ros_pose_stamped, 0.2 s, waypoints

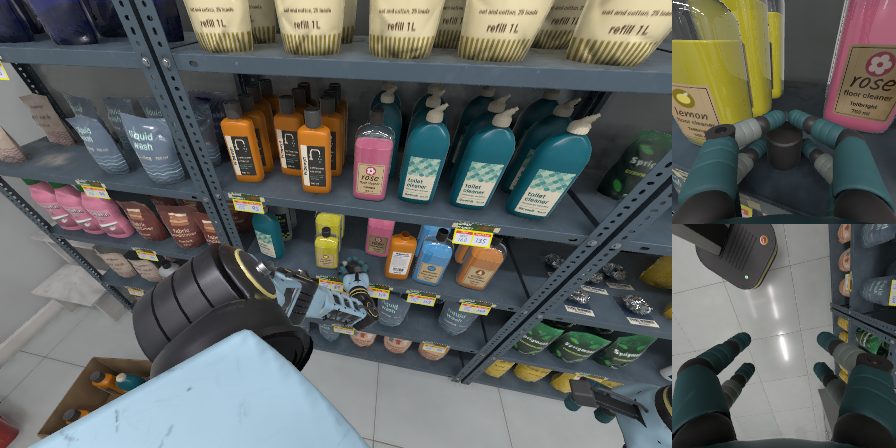R 419 -80 1040, 0 0 -100, 83 55 0, 65, tips 19 -41 131, 19 41 131, -19 41 131, -19 -41 131. L 465 521 770, 46 88 -14, 89 -46 0, 2, tips 19 11 127, 19 -6 125, -19 -24 131, -19 24 131. Camera 100 70 1486, 41 61 -67, 83 -56 0
right_pose: {position: {x: 0.4190, y: -0.0801, z: 1.0395}, orientation: {x: -0.472, y: -0.882, z: 0.000, w: 0.001}}
right_gripper: {position: 0.0654}
right_thumb: {thumb_x: 0.0186, thumb_y: -0.0407, thumb_z: 0.1309}
right_index: {index_x: 0.0186, index_y: 0.0409, index_z: 0.1310}
right_middle: {middle_x: -0.0186, middle_y: 0.0409, middle_z: 0.1310}
right_ring: {ring_x: -0.0186, ring_y: -0.0409, ring_z: 0.1310}
left_pose: {position: {x: 0.4654, y: 0.5210, z: 0.7705}, orientation: {x: -0.646, y: -0.391, z: -0.561, w: 0.340}}
left_gripper: {position: 0.0015}
left_thumb: {thumb_x: 0.0186, thumb_y: 0.0112, thumb_z: 0.1268}
left_index: {index_x: 0.0186, index_y: -0.0065, index_z: 0.1253}
left_middle: {middle_x: -0.0186, middle_y: -0.0239, middle_z: 0.1309}
left_ring: {ring_x: -0.0186, ring_y: 0.0244, ring_z: 0.1311}

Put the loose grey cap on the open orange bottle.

right_gripper: {position: 0.0659}
right_thumb: {thumb_x: 0.0186, thumb_y: -0.0410, thumb_z: 0.1309}
right_index: {index_x: 0.0186, index_y: 0.0415, index_z: 0.1311}
right_middle: {middle_x: -0.0186, middle_y: 0.0415, middle_z: 0.1311}
right_ring: {ring_x: -0.0186, ring_y: -0.0415, ring_z: 0.1311}
left_pose: {position: {x: 0.4654, y: 0.5209, z: 0.7705}, orientation: {x: -0.646, y: -0.391, z: -0.561, w: 0.340}}
left_gripper: {position: 0.0000}
left_thumb: {thumb_x: 0.0186, thumb_y: 0.0092, thumb_z: 0.1258}
left_index: {index_x: 0.0186, index_y: -0.0030, index_z: 0.1239}
left_middle: {middle_x: -0.0186, middle_y: -0.0008, middle_z: 0.1213}
left_ring: {ring_x: -0.0186, ring_y: 0.0000, ring_z: 0.1214}
